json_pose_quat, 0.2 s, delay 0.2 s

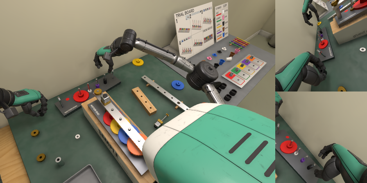R 720 -73 132, 9 2 -100, 94 34 9, 42, tips 15 18 125, 24 75 125, 6 75 125, -10 40 66, -21 39 59. L 692 246 71, 0 0 -100, -38 92 0, 9, tips 15 -33 124, 24 -55 126, 6 -57 125, -10 -43 56, -22 -41 51. Base. Camera 201 189 621, 48 -46 -75, -62 -78 8
{"right": {"position": [0.720, -0.073, 0.132], "rotation": [0.028, 0.575, 0.817, 0.034], "gripper": 0.042, "thumb": [0.015, 0.018, 0.125], "index": [0.024, 0.075, 0.125], "middle": [0.006, 0.075, 0.125], "ring": [-0.010, 0.040, 0.066], "little": [-0.021, 0.039, 0.059]}, "left": {"position": [0.692, 0.246, 0.071], "rotation": [0.000, 0.195, -0.981, -0.002], "gripper": 0.009, "thumb": [0.015, -0.033, 0.124], "index": [0.024, -0.055, 0.126], "middle": [0.006, -0.057, 0.125], "ring": [-0.010, -0.043, 0.056], "little": [-0.022, -0.041, 0.051]}, "base": [0.000, 0.000, 0.000]}

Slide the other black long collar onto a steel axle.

{"right": {"position": [0.721, -0.149, 0.132], "rotation": [0.053, 0.606, 0.791, 0.064], "gripper": 0.041, "thumb": [0.015, 0.019, 0.124], "ring": [-0.010, 0.040, 0.065]}, "left": {"position": [0.692, 0.246, 0.070], "gripper": 0.000, "thumb": [0.016, -0.044, 0.121], "index": [0.023, -0.050, 0.124], "middle": [0.006, -0.052, 0.123], "ring": [-0.011, -0.043, 0.056], "little": [-0.021, -0.041, 0.051]}}
